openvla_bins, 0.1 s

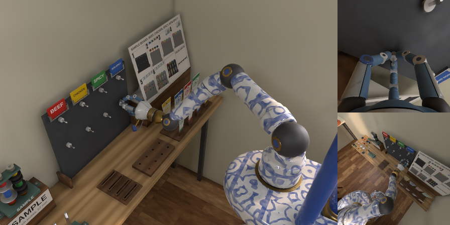R -206 -46 1434, -84 -34 42, -1 -76 -65, 12, tips 0 -15 146, 12 7 146, -11 7 146. Base. Camera 1088, 0 -76 -65

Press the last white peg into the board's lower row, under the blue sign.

128 128 128 128 128 128 1 128 128 128 128 128 128 128 128 128 128 128 128
